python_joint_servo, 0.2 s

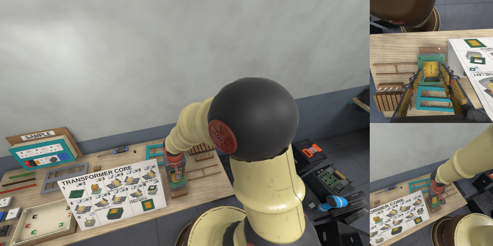R joints -23 3 23 127 0 27 20, 377 146 901, 0 0 -100, -4 100 0, 51. Torso joints 192. Base. Camera 51 176 1681, 64 -15 -75, -22 -97 0
arm.servo_j([-0.396, 0.047, 0.409, 2.214, 0.005, 0.464, 0.355])
arm.gripper.move(0.051)
torso.move(0.192)
base.move(0.000, 0.000, 0.000)

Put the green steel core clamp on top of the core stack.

arm.servo_j([-0.396, 0.051, 0.413, 2.212, 0.006, 0.458, 0.354])
arm.gripper.move(0.047)
